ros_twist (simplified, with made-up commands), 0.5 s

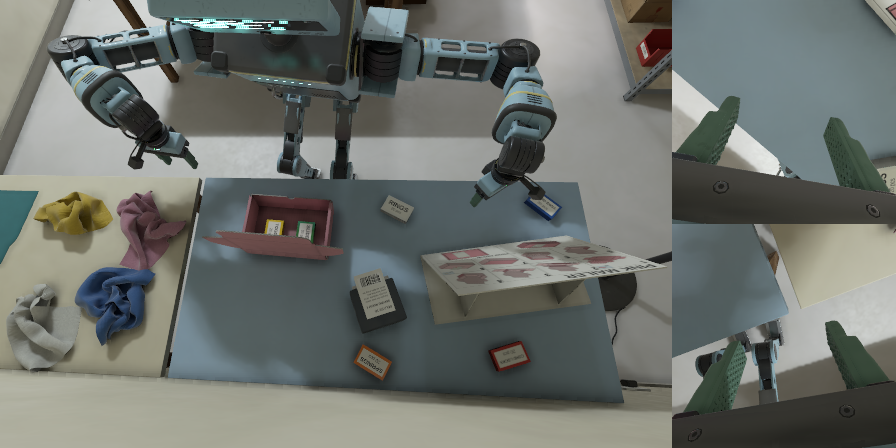R 422 -264 150, 0 0 -100, 0 -100 0, 70. L 355 585 101, -1 0 -100, 69 -72 0, 74. Base. Camera 810 310 980, -32 -12 -94, -20 98 -6

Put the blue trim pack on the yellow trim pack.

right_twist: {linear: {x: 0.000, y: 0.000, z: 0.000}, angular: {x: 0.00, y: 0.00, z: 0.00}}
right_gripper: {position: 0.070}
left_twist: {linear: {x: -0.070, y: 0.229, z: -0.003}, angular: {x: 0.01, y: 0.00, z: 0.29}}
left_gripper: {position: 0.074}
cmd_vel: {linear: {x: 0.000, y: 0.000}, angular: {z: 0.000}}
